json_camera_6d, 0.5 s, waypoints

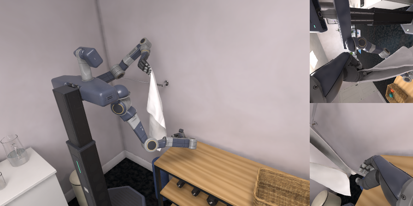R 124 284 1477, -78 34 53, 38 -42 83, 20, tips 15 30 125, 21 64 125, 4 65 125, -12 65 122, -28 67 109. L -37 -206 1261, 58 78 -24, 77 -43 47, 0, tips 17 -41 125, 22 -53 126, 3 -49 125, -12 -47 122, -28 -49 110. Camera 999, -8 -90 -42
{"right": {"position": [0.124, 0.284, 1.477], "rotation": [-0.506, -0.840, -0.196, 0.377, -0.421, 0.825], "gripper": 0.020, "thumb": [0.015, 0.030, 0.125], "index": [0.021, 0.064, 0.125], "middle": [0.004, 0.065, 0.125], "ring": [-0.012, 0.065, 0.122], "little": [-0.028, 0.067, 0.109]}, "left": {"position": [-0.037, -0.206, 1.261], "rotation": [-0.261, 0.462, 0.848, 0.771, -0.428, 0.471], "gripper": 0.000, "thumb": [0.017, -0.041, 0.125], "index": [0.022, -0.053, 0.126], "middle": [0.003, -0.049, 0.125], "ring": [-0.012, -0.047, 0.122], "little": [-0.028, -0.049, 0.110]}}

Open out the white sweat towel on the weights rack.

{"right": {"position": [0.124, 0.284, 1.477], "rotation": [-0.505, -0.840, -0.197, 0.376, -0.420, 0.826], "gripper": 0.020, "thumb": [0.015, 0.029, 0.124], "index": [0.021, 0.064, 0.125], "middle": [0.004, 0.065, 0.125], "ring": [-0.012, 0.065, 0.122], "little": [-0.028, 0.067, 0.109]}, "left": {"position": [-0.037, -0.206, 1.261], "rotation": [-0.261, 0.462, 0.847, 0.770, -0.429, 0.472], "gripper": 0.000, "thumb": [0.019, -0.073, 0.108], "index": [0.019, -0.031, 0.117], "middle": [0.005, -0.042, 0.121], "ring": [-0.012, -0.047, 0.122], "little": [-0.027, -0.050, 0.110]}}
